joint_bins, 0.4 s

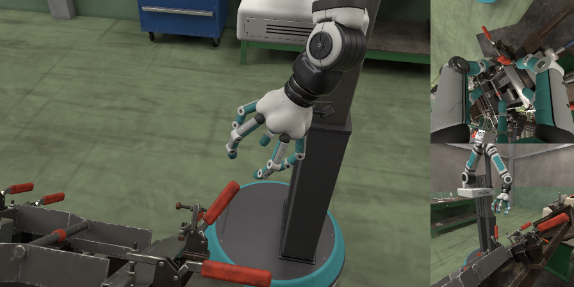R joints -100 34 113 -39 42 61, 80 484 1095, 42 3 -90, 29 94 17, 85, tips 0 -51 146, 51 -16 147, 30 41 147, -29 40 146, -48 -16 147. Torso joints 905. Camera 46 1046 1603, 15 -74 -66, -98 -20 0

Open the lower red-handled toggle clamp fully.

126 125 123 133 135 122 165 128 124 128 130 127 128 130 130 128 126 130 128 124 127 128 128
